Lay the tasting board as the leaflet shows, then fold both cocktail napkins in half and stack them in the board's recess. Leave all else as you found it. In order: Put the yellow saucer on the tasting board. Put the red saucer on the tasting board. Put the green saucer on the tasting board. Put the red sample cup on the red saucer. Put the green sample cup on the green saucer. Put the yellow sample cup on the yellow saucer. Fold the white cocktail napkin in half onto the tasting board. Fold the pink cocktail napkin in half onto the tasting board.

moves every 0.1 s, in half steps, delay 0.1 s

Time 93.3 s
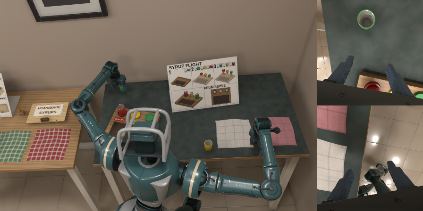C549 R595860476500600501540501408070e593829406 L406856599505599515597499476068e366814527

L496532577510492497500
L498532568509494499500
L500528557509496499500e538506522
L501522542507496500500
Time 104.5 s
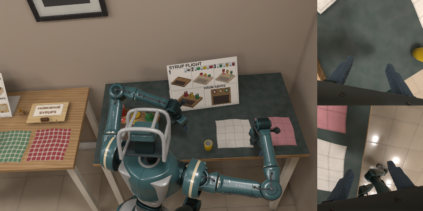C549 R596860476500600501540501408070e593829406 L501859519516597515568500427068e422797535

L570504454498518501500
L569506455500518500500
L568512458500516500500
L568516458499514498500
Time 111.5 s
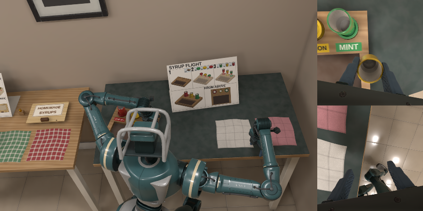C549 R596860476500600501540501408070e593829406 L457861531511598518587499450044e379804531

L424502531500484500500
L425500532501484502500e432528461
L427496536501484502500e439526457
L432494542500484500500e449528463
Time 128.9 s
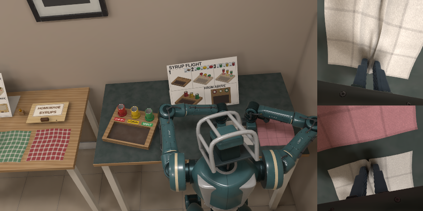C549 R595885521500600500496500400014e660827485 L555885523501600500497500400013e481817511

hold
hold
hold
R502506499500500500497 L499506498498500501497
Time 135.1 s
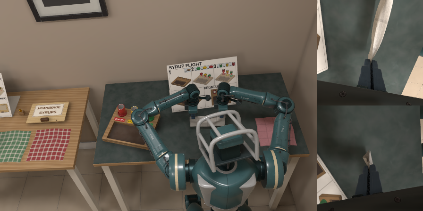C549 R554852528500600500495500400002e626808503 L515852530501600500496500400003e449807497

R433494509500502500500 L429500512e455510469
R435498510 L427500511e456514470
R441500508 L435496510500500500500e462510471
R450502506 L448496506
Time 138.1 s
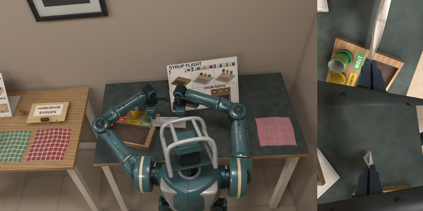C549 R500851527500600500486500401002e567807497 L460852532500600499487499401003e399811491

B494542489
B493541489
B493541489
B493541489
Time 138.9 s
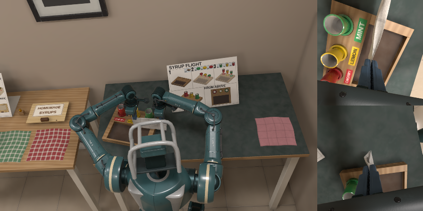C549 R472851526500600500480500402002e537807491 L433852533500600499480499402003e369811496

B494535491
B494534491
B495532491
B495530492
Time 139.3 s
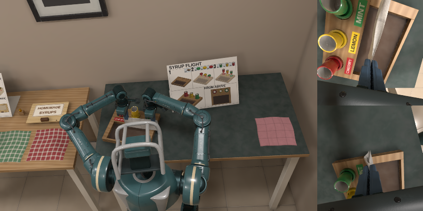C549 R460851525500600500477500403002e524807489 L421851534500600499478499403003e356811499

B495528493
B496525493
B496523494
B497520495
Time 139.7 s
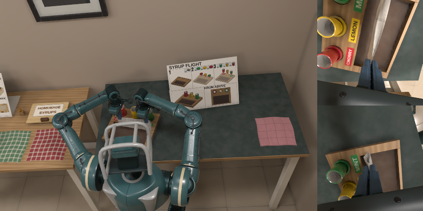C549 R450851526500600500475500403002e514807488 L411852535500600499476499403003e346811501

B497517496
B498513496
B498510497
B499508498
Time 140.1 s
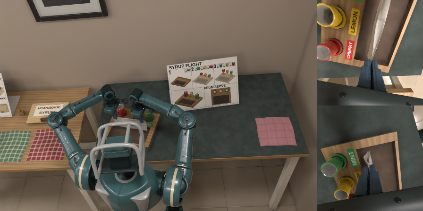C549 R444851526500600500474500404002e507807487 L406852536500600499474499403003e340811503

hold
hold
L502500499500502500500
hold
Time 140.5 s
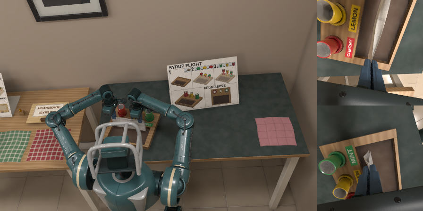C549 R443851526500600500473500404002e506807487 L404852536500600499474499403003e338811503

hold
hold
hold
hold
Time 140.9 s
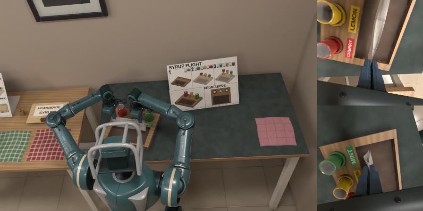C549 R443851526500600500473500404002e506807487 L404852536500600499473499404003e338811503

hold
hold
R502502506 L502502506
R502504513 L502504513
R504506522 L505508524
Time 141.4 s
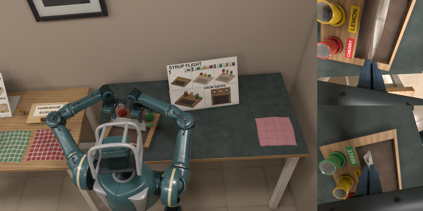C549 R443851526500600500473500404002e506807487 L404852537500600499473499404003e338811504

R503508528500502500500 L505510531500502500500
R504510529 L505510531
R507512527 L507512527
R506520518 L506518518
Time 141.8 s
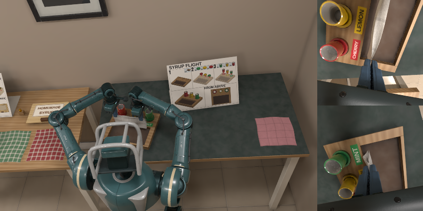C549 R444853532500600500472500404002e503809488 L405853542500600499472499404003e341812506

R504526512 L504524512
R502528506 L500526507
R500526503 L501524504
R500522500 L500518503
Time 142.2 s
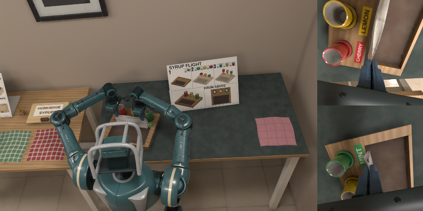C549 R445857534500600500473500404002e503811489 L406858545500600499472499404003e342814507

R501514502 L498512501
R501506502
L499504498
hold
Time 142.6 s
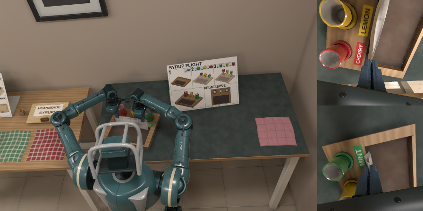C549 R445861535500600500472500404002e503813490 L406861545500600499472499404003e342815507

L500500500
hold
hold
hold
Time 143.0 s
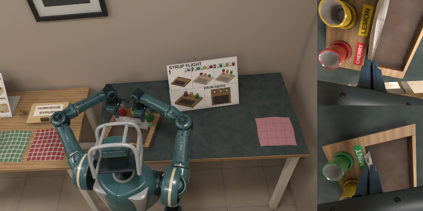C549 R445861535500600500472500404002e503813490 L406861545500600499472499404003e342815507

hold
R499502496502500499500 L499504496502502499500
R497506490504502499500 L497508492504502499500
R495510484506502498500 L493512487504502499500
R494514482506502498500 L493514483506502498500
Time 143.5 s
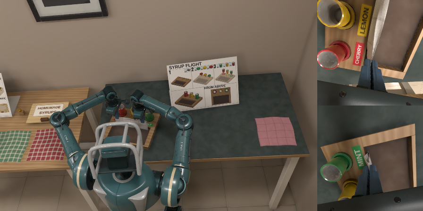C549 R444862533501600502472502404002e504813489 L406862544501600501472501404003e341816507

R493516480508502497500 L493516480508502497500
R495516479509502499500 L493516480510500497500e475502483
R496514478510500497500 L494518482510500497500e477502485
R496514481510500497500 L494518485510500497500e477506485
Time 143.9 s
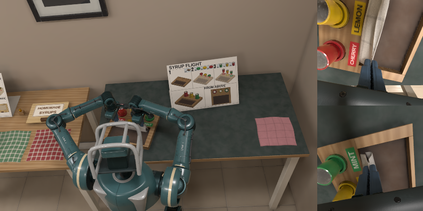C549 R443865529502600508471508405002e507813489 L404865540503600507471508405003e336817504

R496516481510500497500 L493520483510500497500
R496520481510500497500 L494520482510500497500
R497520482512500496500 L494518482512500496500
R497520485512500496500 L494516482512500496500
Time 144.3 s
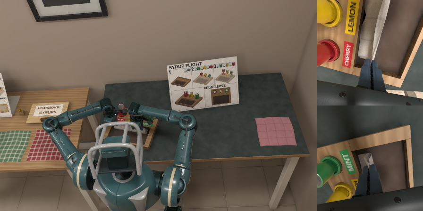C549 R442868525504599516471517406002e509812488 L403869537505599515471515406003e331818501

R494520485512500496500 L495516484512500496500
R494518482512500496500 L495516484513500498500
R494518482512500496500 L495518484513500498500
R494518482512500496500 L495520484512500496500
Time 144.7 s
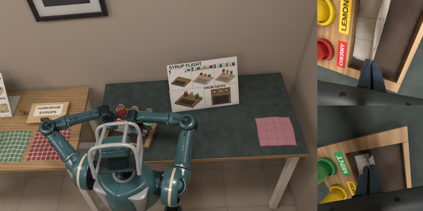C549 R441873522507597525472526408002e509812488 L402873533507597524472525407003e327821498

R494520482512500496500 L495520484512500496500
R496520481512500496500 L493520480512500496500
R495518484512500496500 L493516480512500496500
R495516484512500496500 L494516482510500497500
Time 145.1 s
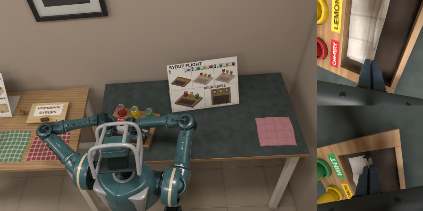C549 R440877518509594533473534410002e507811488 L401877529510594532473534410003e323823494

R495514486510500497500 L497514485509500499500
R496510488508500497500 L498514487509500499500
R496508491506500498500 L497510490506500498500
R497508492 L497508492504500499500
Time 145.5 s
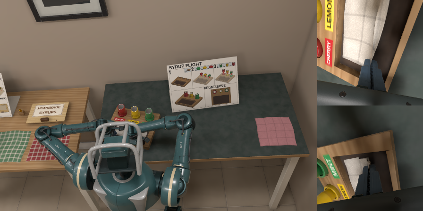C549 R439879515512591539473541413002e505811489 L400880526512592539473540412003e321825492

hold
hold
hold
R499500498 L498500497
R499502496502500499514 L496500495500500500515
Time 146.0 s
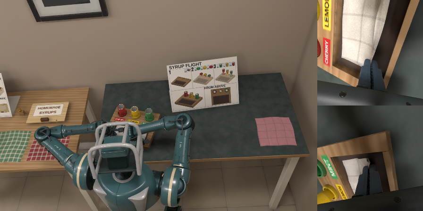C549 R438880515512591540473542413002e504811489 L400880526512591540473541413003e320826491

R499502496502500499511 L498500497500500500511
hold
hold
hold
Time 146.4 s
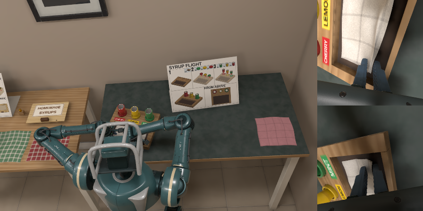C549 R438880514512590541474543414013e504811489 L400880525512591540473541413014e319826490

hold
R499492496 L499494496
R499486491498500501504 L499486491
R496476488 L496476488499500498504
R496472488 L498472487
R495468486497500500500 L498470487498500501500
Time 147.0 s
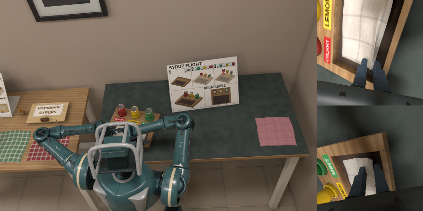C549 R438878513512591540473542413017e504809488 L399878523512591539473541413018e319826489

R496468488496500501506 L497470490497500502505
R498466494490500503500 L498468494490500503500e506478501
R500466497485500503507e513488493 L499466498484500505507
R503466500482500506500 L501466502482500506500
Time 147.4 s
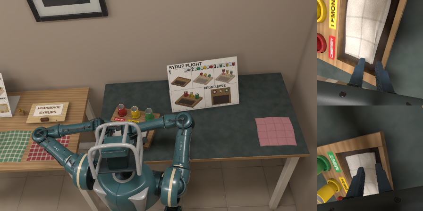C549 R437871510511592537473539412023e505807487 L399871521511593536473538411023e319823489

R502466503482500506507 L501468502482500506508
R504468505482500506500 L502470503482500506500
R502466503482500506504 L504468505482500506504
R502470503484500505500 L504470505484500505500
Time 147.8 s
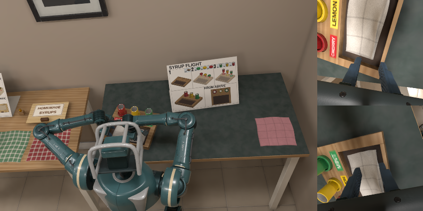C549 R438864511507597525472526408037e508805486 L399864522507597524472525407038e322818492

R501476504487500502503 L502476503487500502500
R500484503490500503500 L501482502490500503500
R498490501494500502500 L501488502494500502500
R500496500496500501500 L501492502
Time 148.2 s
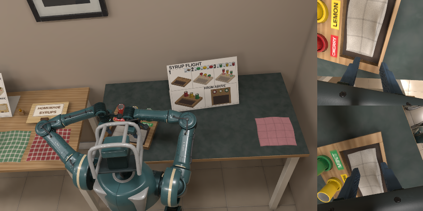C549 R438858511505599515471516405044e508806486 L399859522505599514471514405042e325815494

L500498500498500501506
L500500500
L500500500500500500500
L500500500502500499497
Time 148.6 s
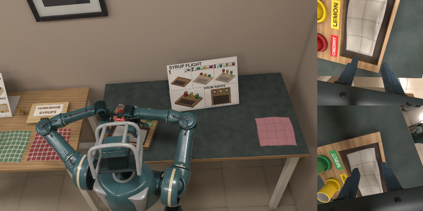C549 R438858511504599513471514405044e508806486 L400858522504599512471513405048e326815495

hold
L500500500500500500500
hold
hold
R517500500 L516502498
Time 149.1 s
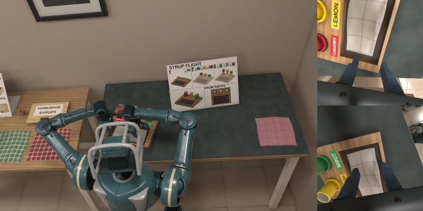C549 R438858511504599513471514405044e508806486 L399858522504599513471513405045e326815495

R538502497 L533502498498500501500
R565502497498500501500 L558500495496498501500
R578502495496498501500 L574498493496498501500
R585500495494498502500 L583500492496498501500
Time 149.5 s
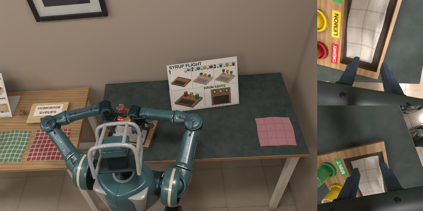C549 R447858511504599513471513405044e515806485 L408858522504599511472511405045e331813499

R585500495494498502500 L583502492496498501500e577476541
R584500493496498501500 L585502488496498501500e580476536
R586500492496498501500 L588500488496498501500e583480533
R586502492496498501500 L587502487e584488528
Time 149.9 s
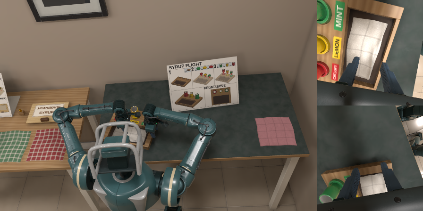C549 R465858509502600509473510404044e531809478 L425859519502600508473508404045e347808508

R584504493494500499500 L585504488496498501500e584490523
R581504493494500499500 L582504490496498501500e583492519
R583500492496498501500 L580502491496500501500e581494516
R585500488496498501500 L582502490496500501500e581498510
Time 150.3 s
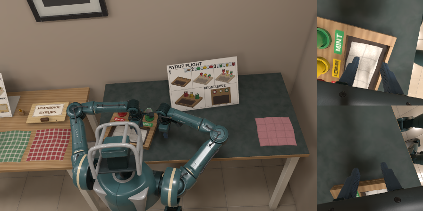C549 R482859508502600506474506404044e544813469 L443859517501600504474505404045e365806513

R585500488496498501500 L583500489496498501500e582498504
R586500489496498501500 L582502490497498500500e582500500
R585498491496498501500 L580502491497498500500e579502497
R572498494496500501500 L571502493497498500500e572504494
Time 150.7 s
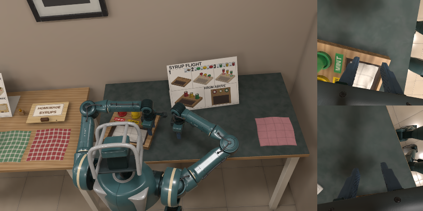C549 R500859505501600503475503403044e554816457 L460859515501600502475502403045e383806514

R559498497497500500500 L562500494497498500500e561504493
R545502497497500500500 L546502496497500500500e545504494
R533504498 L533502498
R517504500 L517502500
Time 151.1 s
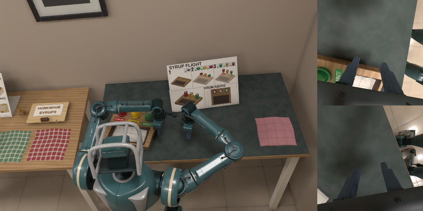C549 R512859504500600501476501403044e559818450 L472860514500600499476499403045e396806513

hold
hold
hold
hold
B500498500
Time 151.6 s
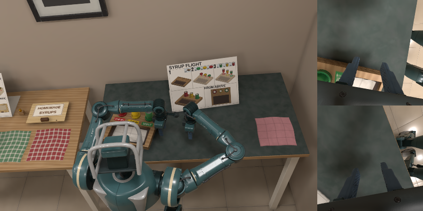C549 R513859505500600501475501403044e560819448 L473860514500600499476499403045e398807512

B501495501
R502500499 B501492501
B501489502
B502486502
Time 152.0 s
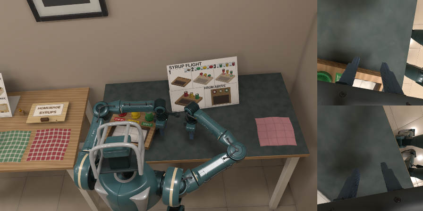C549 R515859504500600500476501403044e562819449 L475860514500600499476499403045e400807512

B502483503
B503480504
B503477504
B503474504
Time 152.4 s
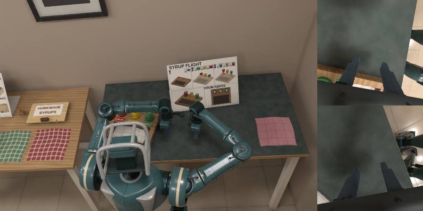C549 R522859504500600501477501403044e568819449 L482860513500600499477499403045e406807511

B504471505
B504469506
B504467506
B504466505
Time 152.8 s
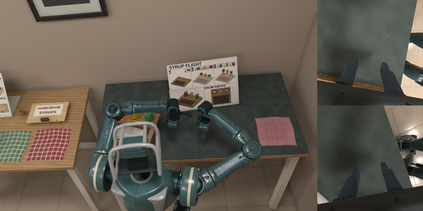C549 R533859505500600501478501402044e580819450 L493860513500600499478499402045e416807510

B505464506
B505462506
B505460507
B505460507
